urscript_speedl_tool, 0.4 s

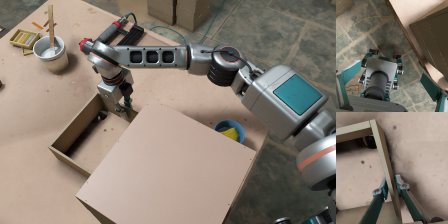R -142 885 538, 11 99 -7, 52 0 86, 20. L 191 687 2, 6 100 2, -24 0 97, 144. Camera 945, 0 85 52, 100 0 0

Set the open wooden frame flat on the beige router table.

speedl(in_tool([0.000, 0.000, 0.000, 0.00, 0.00, 0.00]), a=5) # right
rq_move(255) # right
speedl(in_tool([0.000, 0.000, 0.000, 0.00, 0.00, 0.00]), a=5) # left
rq_move(0) # left
